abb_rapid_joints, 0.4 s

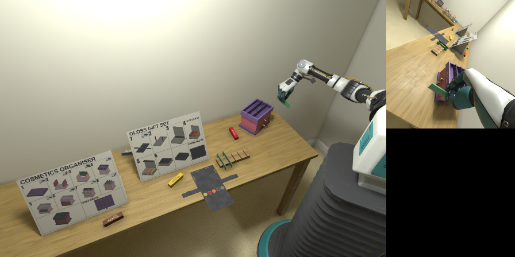R joints 18 61 69 94 -83 -71, 415 -545 989, 3 4 -100, 62 78 5, 0, tips 15 39 124, 23 52 125, 6 52 125, -10 43 55, -22 42 51. Torso joints 451. Base. Camera 338 846 1981, 33 -64 -69, -89 -45 -2
MoveAbsJ [18.0,60.9,68.7,94.1,-82.9,-70.6], vmax, fine, tool0;
g_MoveTo 0.0;
Set_thumb [14.6,39.2,124.1];
Set_index [23.3,51.8,125.2];
Set_middle [5.8,52.3,125.1];
Set_ring [-10.4,43.4,55.5];
Set_little [-22.1,41.9,51.1];
Set_torso [450.6];
Set_base [0.0,0.0,0.0];

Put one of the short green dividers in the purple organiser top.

MoveAbsJ [18.7,60.5,67.7,93.8,-83.4,-71.2], vmax, fine, tool0;
Set_thumb [16.8,55.5,117.5];
Set_index [21.2,43.0,121.4];
Set_middle [5.3,44.5,121.2];
Set_ring [-10.6,43.7,55.2];
Set_little [-21.7,41.9,51.2];
Set_base [-3.8,-12.2,3.8];
